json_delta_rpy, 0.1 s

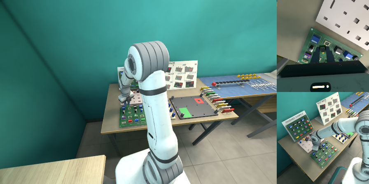R 509 72 880, 0 0 -100, 39 -92 0, 19. Camera 4 126 1470, 71 -21 -67, -29 -96 0

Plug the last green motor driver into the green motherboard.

{"arm": {"position": {"x": -15.8, "y": -0.5, "z": -2.3}, "rotation": {"roll": 0.1, "pitch": 0.0, "yaw": 11.2}, "grip": 0.00}}
